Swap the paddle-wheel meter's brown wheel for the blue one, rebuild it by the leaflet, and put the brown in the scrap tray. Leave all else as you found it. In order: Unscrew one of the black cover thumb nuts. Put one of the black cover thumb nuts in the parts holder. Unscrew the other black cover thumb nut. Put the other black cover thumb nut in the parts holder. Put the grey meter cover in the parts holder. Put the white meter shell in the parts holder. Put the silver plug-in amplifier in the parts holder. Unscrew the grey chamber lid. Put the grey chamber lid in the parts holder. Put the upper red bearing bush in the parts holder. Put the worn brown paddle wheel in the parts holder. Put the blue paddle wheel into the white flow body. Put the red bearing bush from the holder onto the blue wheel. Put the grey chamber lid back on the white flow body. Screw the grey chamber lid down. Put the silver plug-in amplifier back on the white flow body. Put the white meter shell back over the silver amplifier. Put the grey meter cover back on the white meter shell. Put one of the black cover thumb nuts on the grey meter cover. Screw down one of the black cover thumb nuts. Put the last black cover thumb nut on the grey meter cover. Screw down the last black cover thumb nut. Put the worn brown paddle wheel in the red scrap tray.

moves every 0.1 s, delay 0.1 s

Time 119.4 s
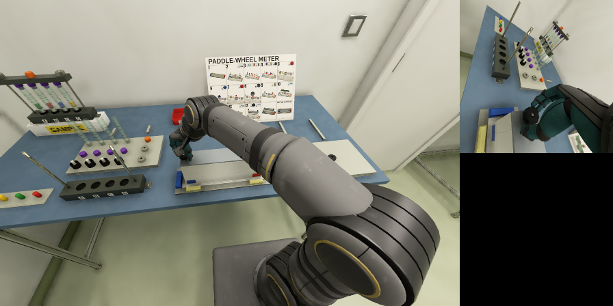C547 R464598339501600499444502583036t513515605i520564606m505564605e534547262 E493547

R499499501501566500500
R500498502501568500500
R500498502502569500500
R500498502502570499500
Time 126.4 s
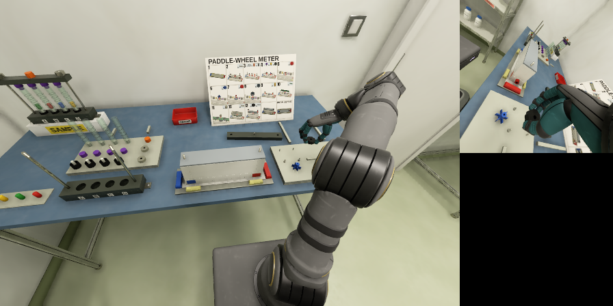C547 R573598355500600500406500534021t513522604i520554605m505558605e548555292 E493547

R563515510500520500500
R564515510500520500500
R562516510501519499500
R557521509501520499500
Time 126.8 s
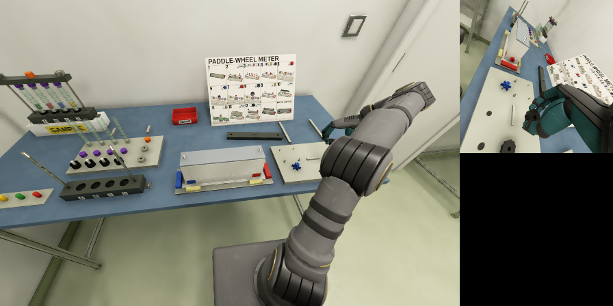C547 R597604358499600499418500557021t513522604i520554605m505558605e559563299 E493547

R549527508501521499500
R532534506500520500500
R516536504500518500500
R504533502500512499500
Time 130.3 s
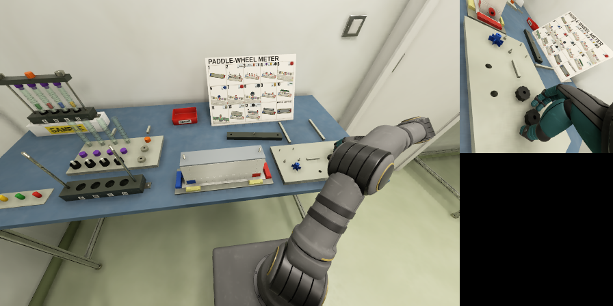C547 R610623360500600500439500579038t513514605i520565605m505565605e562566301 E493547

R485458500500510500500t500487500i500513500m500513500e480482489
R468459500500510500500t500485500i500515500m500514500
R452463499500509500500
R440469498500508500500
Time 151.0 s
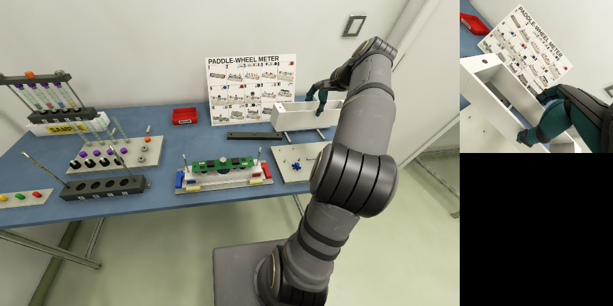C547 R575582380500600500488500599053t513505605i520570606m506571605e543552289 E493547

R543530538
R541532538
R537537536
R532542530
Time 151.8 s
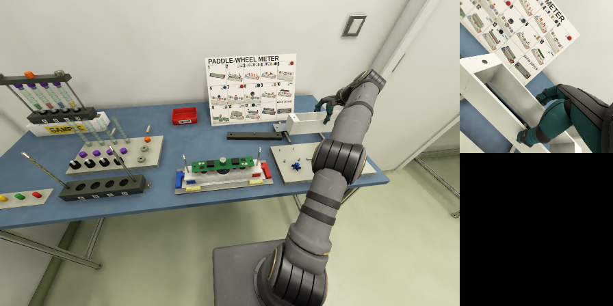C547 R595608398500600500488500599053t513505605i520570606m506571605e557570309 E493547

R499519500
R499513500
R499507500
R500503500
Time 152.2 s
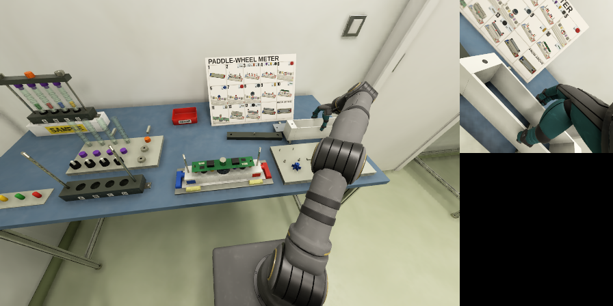C547 R595614398500600500488500599053t513505605i520570606m506571605e557570308 E493547

hold
R500500500
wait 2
Rt500516499i500492500m500492499
Rt500505500i500497500m500497500
Rt500499500i500501500m500501500
Rt500499500i500501500m500501500
Rt500498500i500502500m500502500
Rt500498500i500502500m500502500
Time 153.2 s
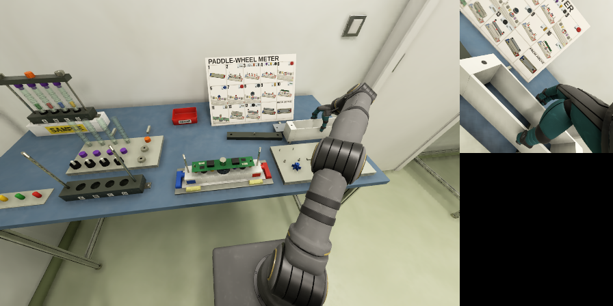C547 R595614398500600500488500599057t513503605i520573606m506573605e557569308 E493547

Rt500494500i500507500m500508500
R500500500t500493500i500508500m500509500
Rt500496500i500507500
hold
R500499500
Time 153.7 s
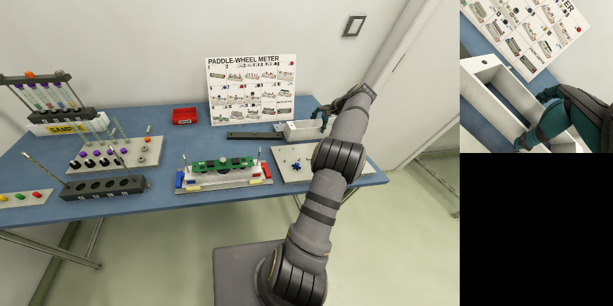C547 R595615398500600500488500599072t512497605i520581606m506582606e557569308 E493547

R500492500
R500484500
R500473500
R500465499t500502500i500499500m500498500
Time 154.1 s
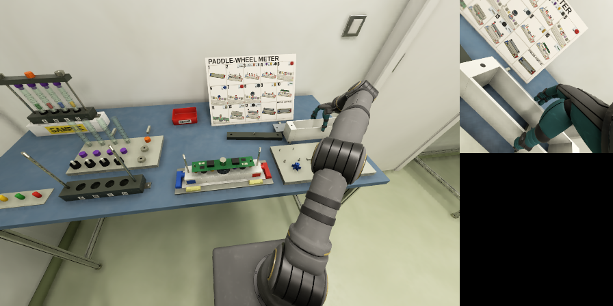C547 R595610398500600500488500599072t512497605i520582606m506582605e557570308 E493547

R497460497t500508500i500493500m500492500
R491460491t500511500i500489500m500489500
R479466480t500510500i500490500m500488500
R466474469t500510500i500490500m500488500
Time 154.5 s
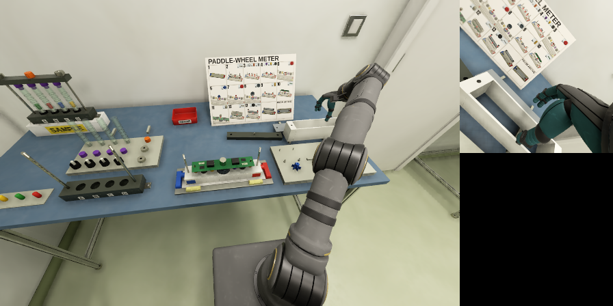C547 R591596394500600500488500599050t513508605i520571606m506570606e556567306 E493547

R457482460t500508500i500492500m500495500
R453486457t500503500i500496500m500495500
R451489458t500503500i500497500
R449491460t500500499i500498499
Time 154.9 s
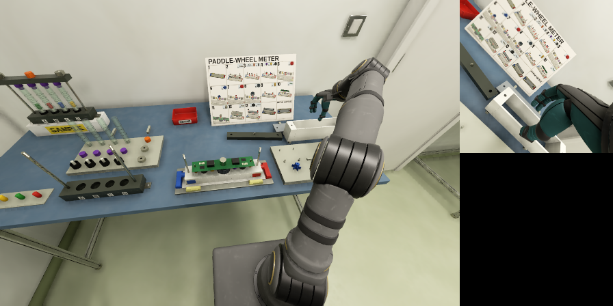C547 R575591380500600501488499599039t513513605i520565606m506564606e544553289 E493547

R446493463t500506499i500495499m500496499
R444495466t500501500i500499500m500499500
R443497470t500501500m500501500
R441498473m500502500
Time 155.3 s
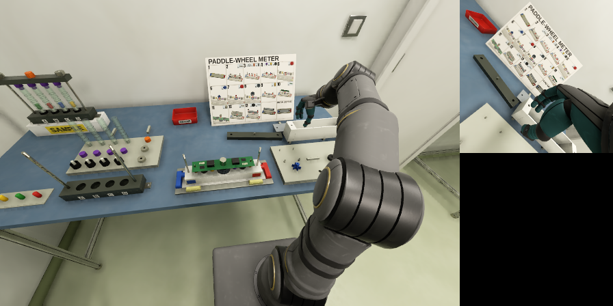C547 R559590370500600501488499599035t513515604i520563605m506563605e538547271 E493547

R441498475
R440498475
R440499476
R440499476
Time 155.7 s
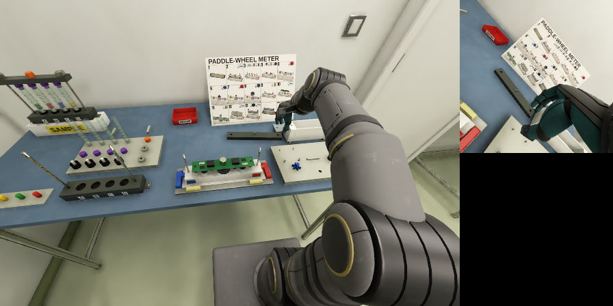C547 R538589361500600501488499599036t513515604i520563606m506564605e536547258 E493547

R440499476
R440499475
R440499475
R441499476
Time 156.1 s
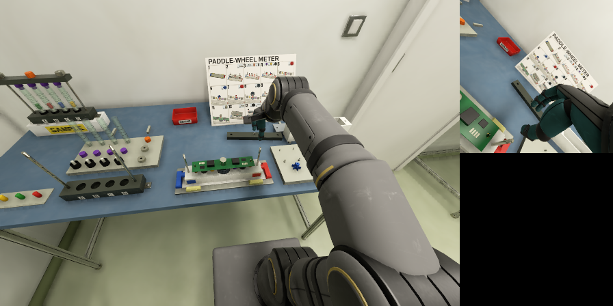C547 R517589353500600501488499599036t513515604i520563606m506564605e535549250 E493547

R441500476
R443505477
R454521481
R469538488
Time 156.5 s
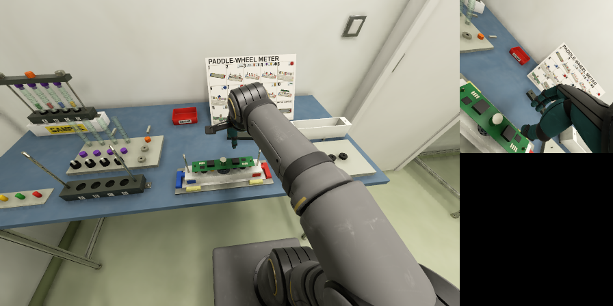C547 R498591345500600501488499599036t513515604i520563606m506564605e533549247 E493547

R484545494
R494541498
R499531500
R501523500
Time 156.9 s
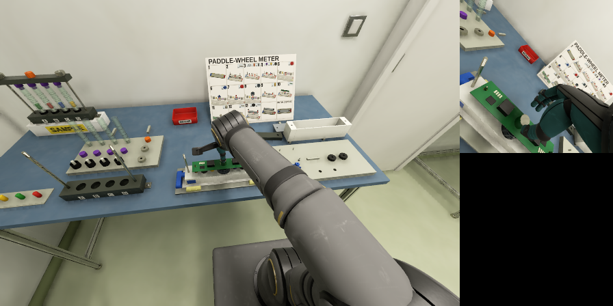C547 R494605343500600500488500599036t513515604i520563606m506564605e533549247 E493547

R501514501
R501508501
hold
hold
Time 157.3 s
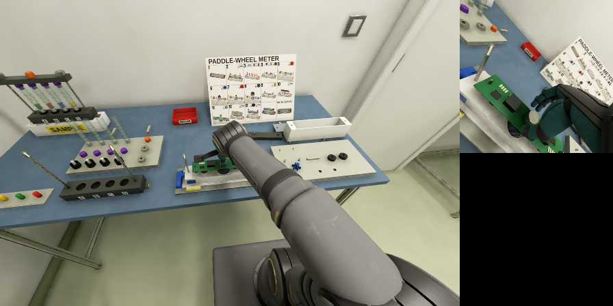C547 R494609343500600500488500599036t513515604i520563606m506564605e532549247 E493547

hold
Rt500503500i500496500m500497500
Rt500505500i500494500m500495500
hold
Rt500504500i500494500m500495500
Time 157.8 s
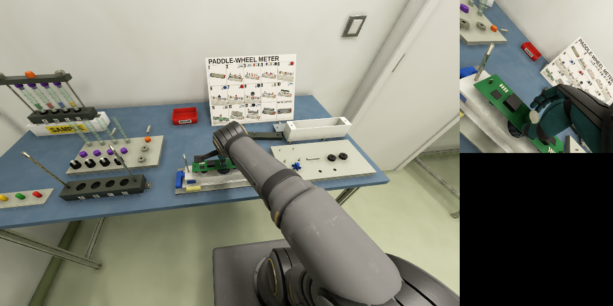C547 R494609343500600500488500599028t513519604i520558606m506560605e532549247 E493547

Rt500504500i500494500m500495500
Ri500494500m500495500
Rt500504500i500494500m500495500
Rt500504500i500494500m500495500
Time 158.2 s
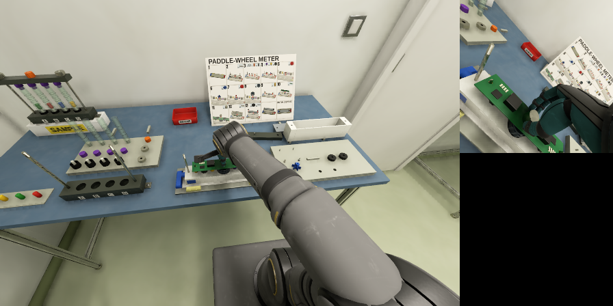C547 R494609343500600500488500599019t513522604i520552606m506554605e532549247 E493547

Rt500499500i500498499m500495500
Rt500501500i500497499m500499500
Rt500508498i499496498m500498499
Rt501515496i499494498m499497498
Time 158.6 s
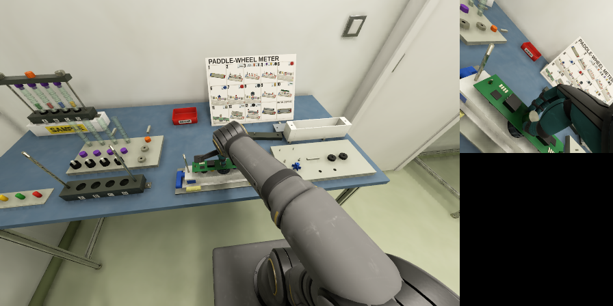C547 R494609343500600500488500599017t513521605i520550605m506552605e532549247 E493547

Rt501517495i499492498m499494497
hold
Rm500493497
Ri498492497
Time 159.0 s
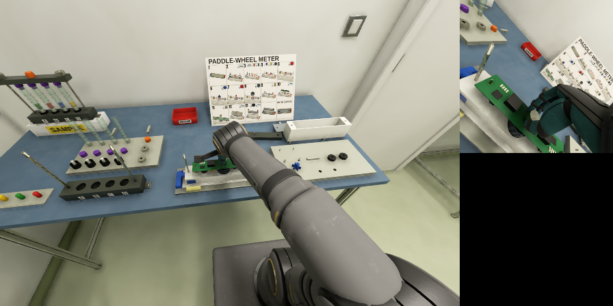C547 R494609343500600500488500599014t513524604i521549606m505552605e532549247 E493547

R501497501
R501493501
R501486501
R501480501
R501471501
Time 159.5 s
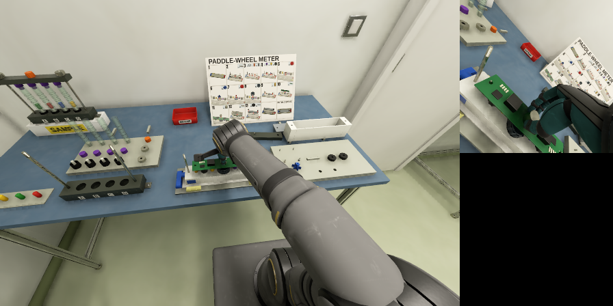C547 R494606343500600500488500599014t513524604i521548605m505552605e533549247 E493547

R500463501
R500457500
R501457500
R501462501
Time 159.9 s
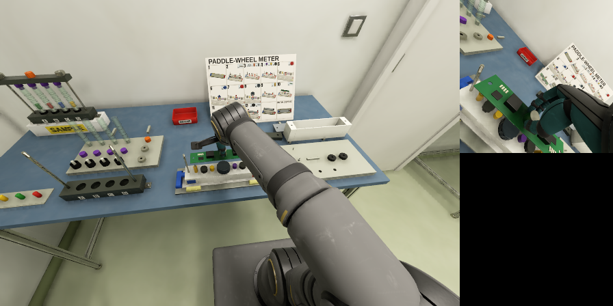C547 R494594343500600500488500599013t512524604i521548605m505552605e533550246 E493547

R503470502
R510482504
R520492506
R533498509
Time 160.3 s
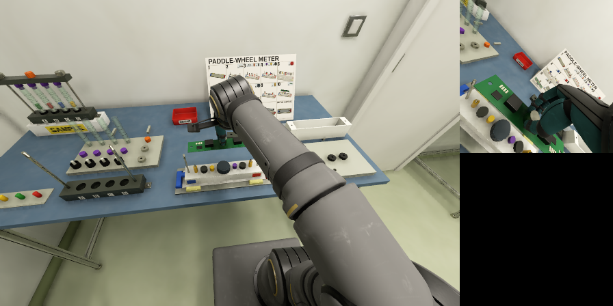C547 R495584343500600500488500599013t512524604i521548605m505552605e533549247 E493547

R544499512t503515496i498493498m499492497
R555499515
R562499517
R566500517
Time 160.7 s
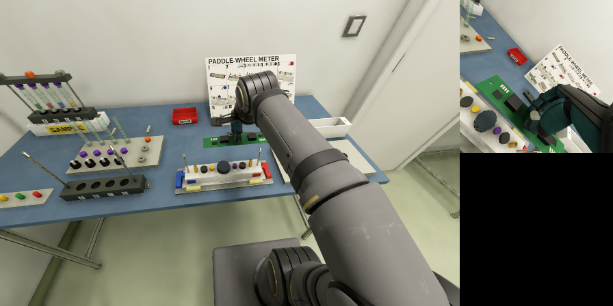C547 R513584348500600500488500599013t514524604i520549606m505552605e535549247 E493547

R567500518
R568499518
R568499518
R568501518
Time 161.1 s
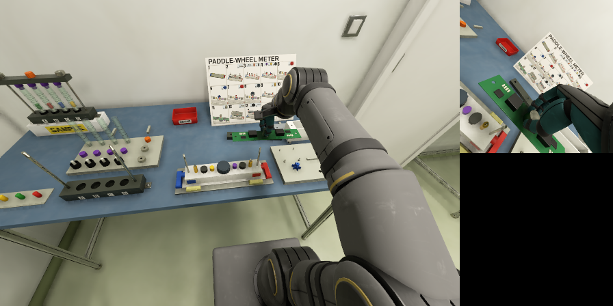C547 R536584354499600500488500599013t514524604i520549606m504552605e537548251 E493547

R567503519t500514496i498492497
R566507520
R565511522
R563517523
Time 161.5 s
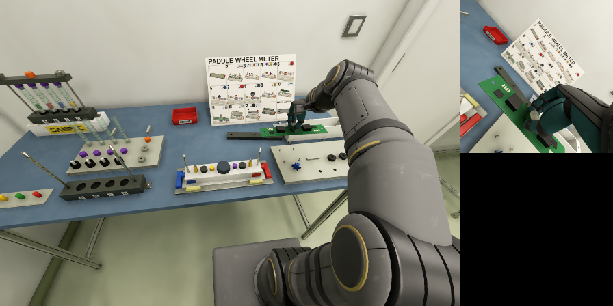C547 R556585359499600500488500599013t513524604i520549606m504552605e538547262 E493547

R562521524
R561524524
R560525524
R560526525
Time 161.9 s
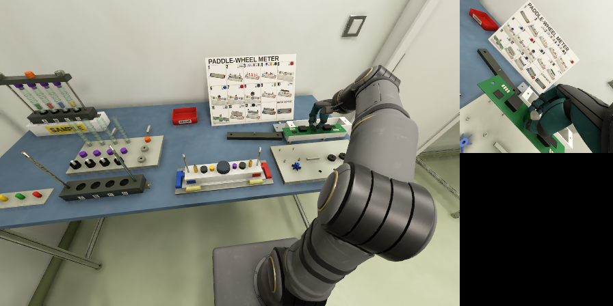C547 R577592367499600500488500599013t513524604i520548606m504552605e541549279 E493547

R558528524
R553535522
R545542519
R530546513
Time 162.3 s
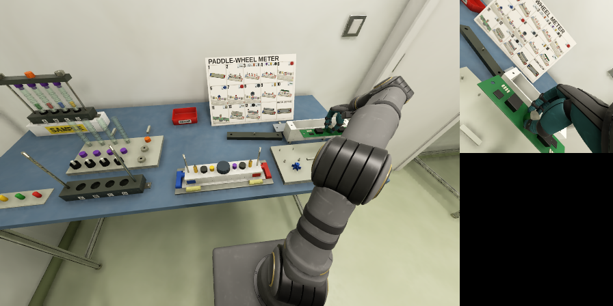C547 R596603375500600500488500599013t513524604i520548606m504552605e549557295 E493547

R516545507
R505538502
R501530501
R500521500
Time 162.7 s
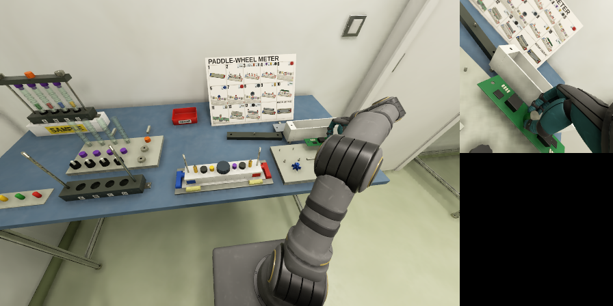C547 R602618377500600500488500599013t513524604i520548606m504552605e552560299 E493547

R499514500
R499508500
hold
hold
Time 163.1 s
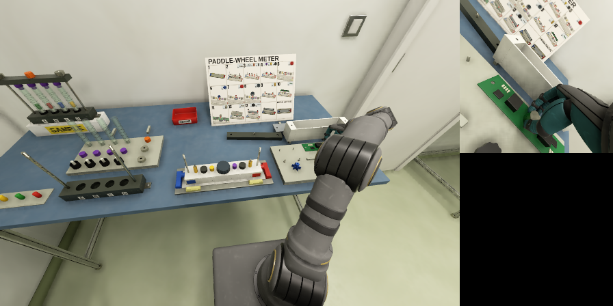C547 R602622377500600500488500599013t513524604i520548606m504552605e552560299 E493547

hold
Rt500514495i499493497
hold
hold
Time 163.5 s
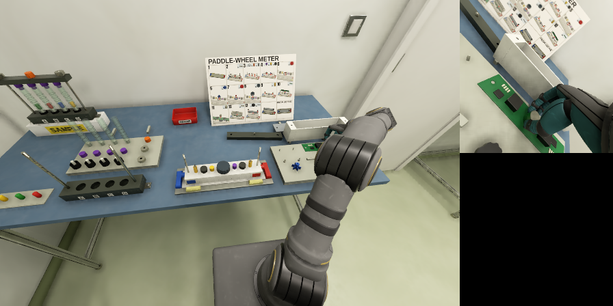C547 R602622377500600500488500599013t513524604i520548605m504552605e552560299 E493547

R499500500
hold
hold
hold
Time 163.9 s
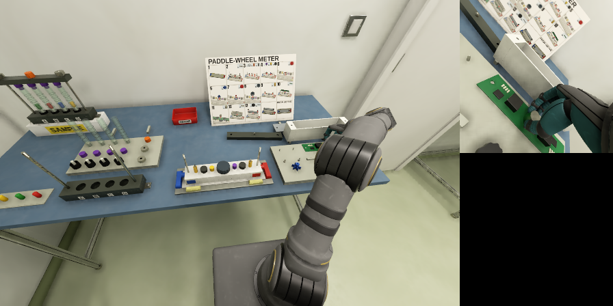C547 R602622377500600500488500599013t512524604i520548605m504552605e552560299 E493547

R500500500t500514496i499494498
Rt500507498i499497499m500496498
Rt500499500i500501500m500500501
Rm500501500
Rt500499500i500502500m500502500
Rt500498500i500502500m500502500
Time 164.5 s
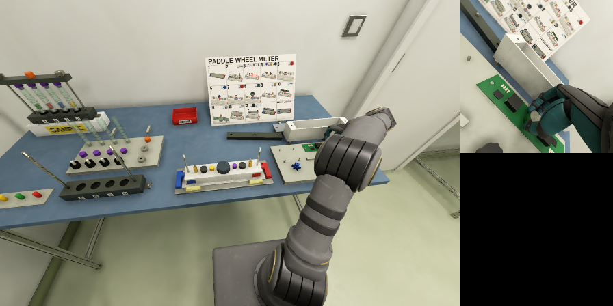C547 R602622377500600500488500599017t512522604i520550605m504554605e552560299 E493547

Rt500497500i500504500m500504500
R500500500t500492500i500512500m500509500
Rt500494500
Rt500497500m501505500
Rm501502500
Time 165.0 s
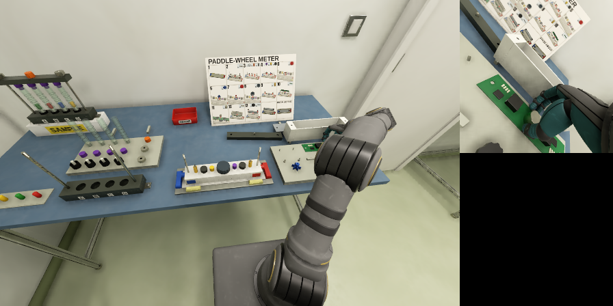C547 R602623377500600500488500599032t512516604i520560605m504562605e552560299 E493547

hold
hold
R500494500
R500485500
R498471499
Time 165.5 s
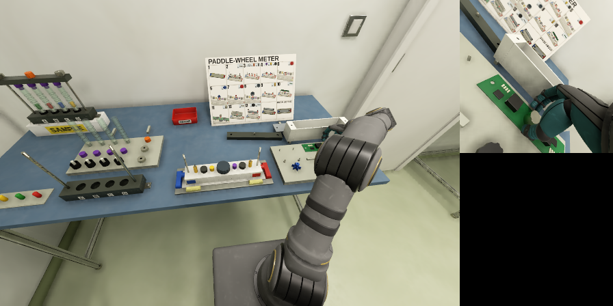C547 R602622377500600500488500599034t512516604i520562605m505563605e552560299 E493547

R495459498i500501500
R484455492500502500500t501494500i500506500m500506500
R468459485500506500500t501490500i500510500m500510500
R454467477500509500500
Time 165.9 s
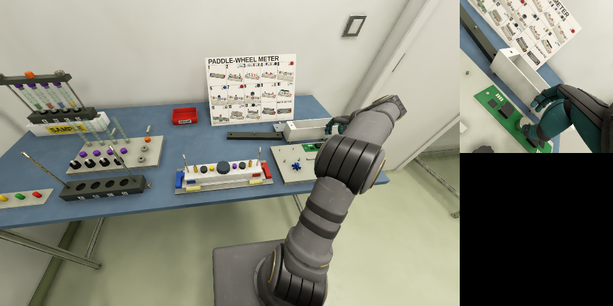C547 R599609376500600500489500599039t512514604i520565605m505565606e548556293 E493547

R445473473500511500500t500494500
R443476471499511500500
R442477471499511501500
R442478472499510501500
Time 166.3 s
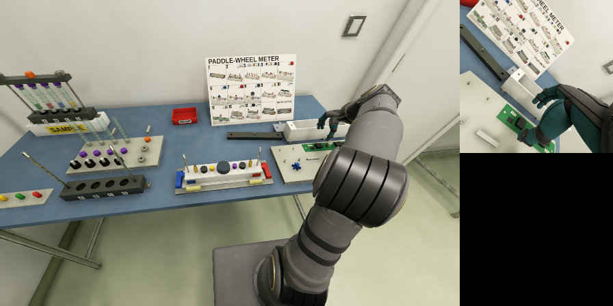C547 R581599367500600500502500600053t513506604i520572605m505572605e540548273 E493547

R441479472499510500500
R440482474499511500500
R438484476500513500500
R437488479500515501500
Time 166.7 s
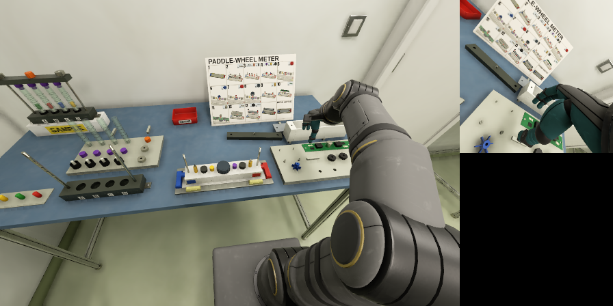C547 R561593357500600500514500599054t513506604i520572605m505573605e538548254 E493547

R436491482500518501500
R435494485499520501500
R434496487499521500500
R433498488499521500500
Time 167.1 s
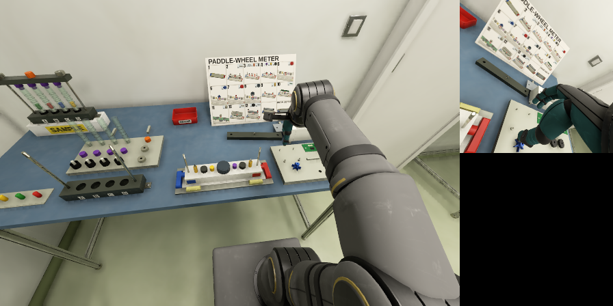C547 R536589350501600500538500593054t513506604i520572605m505573605e534549247 E493547

R433499488500521501500
R432499489500520501500
R433499489500520501500
R435503489500520501500
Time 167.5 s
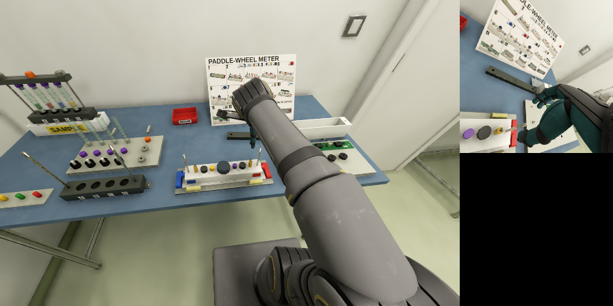C547 R516589347501600500556499583054t513506604i520572605m505573605e530548252 E493547

R438509490500520501500
R451522492500516501500
R470537496
R487545498
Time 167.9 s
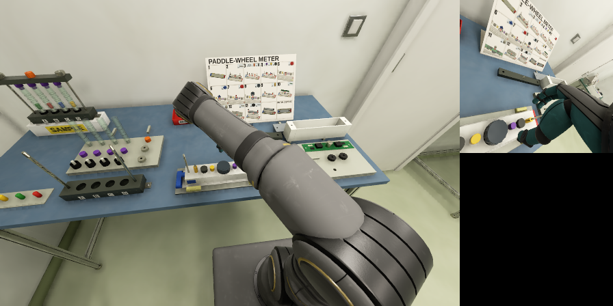C547 R495595343500600500573499568054t513506604i520572605m505573605e529547264 E493547

R497544500
R499535500
R501525500
R501515500
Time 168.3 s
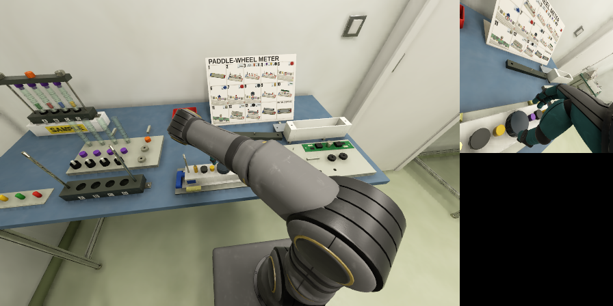C547 R494607343500600500574500568054t513506604i520572605m505573605e529547267 E493547

R501509500
R501504501
hold
hold
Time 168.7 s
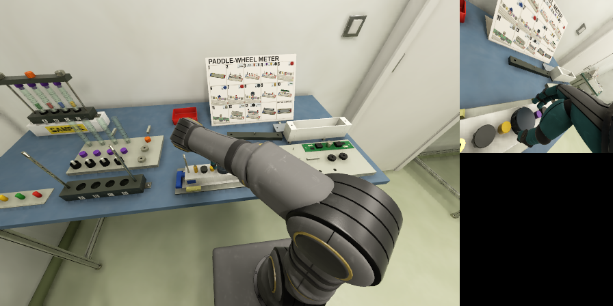C547 R494611343500600500574500568054t513506604i520572605m505573605e529547267 E493547

R501500501
hold
hold
R501500501
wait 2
R501506501
R501512501
R501515501
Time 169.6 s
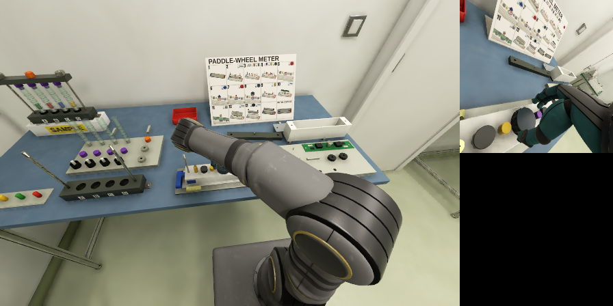C547 R494612343500600500574500568054t513506604i520572605m505573605e529547268 E493547

R501513501
R501509500
R501506500
hold
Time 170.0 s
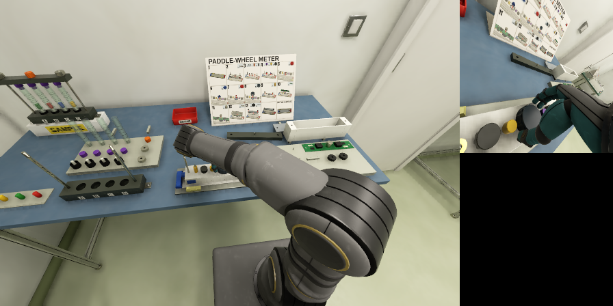C547 R494616343500600500574500568054t513506604i520572605m505573605e529547269 E493547

R501501501
hold
Rt500506500i500495500m500495500
hold
Rt500506500i500495500m500495500
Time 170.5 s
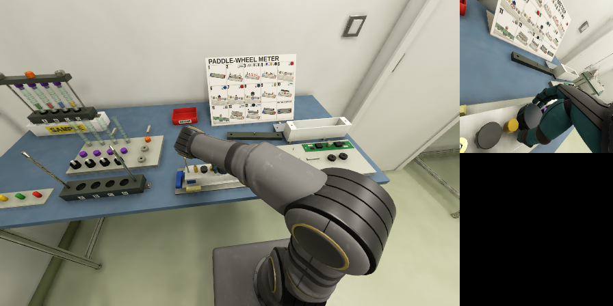C547 R494617343500600500574500568049t513508604i520570605m505571606e529547269 E493547

Rt500500501i500495500m500495500
Ri500495500m500495500
Ri500495500m500499500
Rt500506499i499499500m500498499
